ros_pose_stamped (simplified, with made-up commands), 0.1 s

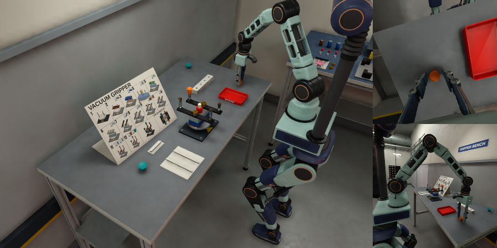R 454 -231 885, 0 0 -100, 0 100 0, 48. Base. Camera -103 1245 1857, 41 -63 -65, -84 -54 0
pose: {position: {x: 0.4540, y: -0.2309, z: 0.8854}, orientation: {x: 0.002, y: -1.000, z: 0.000, w: 0.001}}
gripper: {position: 0.0478}
base: {forward: 0.0000, left: 0.0000, turn_left: 0.000}

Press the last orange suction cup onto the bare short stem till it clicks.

pose: {position: {x: 0.4533, y: -0.2310, z: 0.8822}, orientation: {x: 0.002, y: -1.000, z: 0.001, w: 0.000}}
base: {forward: 0.0001, left: 0.0000, turn_left: 0.000}
